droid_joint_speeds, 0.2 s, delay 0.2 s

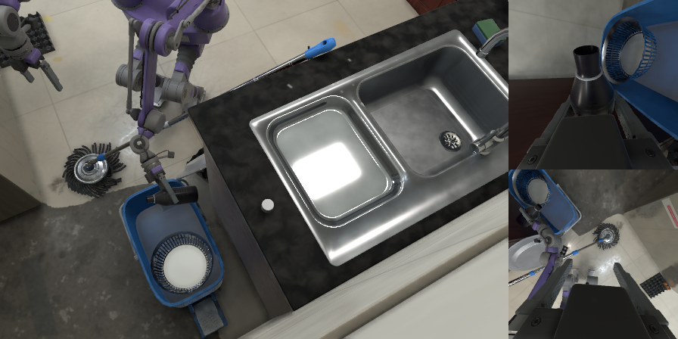R joints -11 24 62 -3 76 11, 550 -82 808, 0 0 -100, 0 -100 0, 80. L joints -4 63 138 -73 53 10, 659 301 404, 57 72 -39, -12 -40 -91, 64. Torso joints 8. Camera 1026 652 1751, -40 -7 -92, -30 95 6

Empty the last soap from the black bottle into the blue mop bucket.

[0.00, 0.00, 0.00, 0.00, 0.00, 0.00, 0.00, 0.01, 0.09, 0.00, -0.18, -0.02, -0.60, 0.32, 0.000]
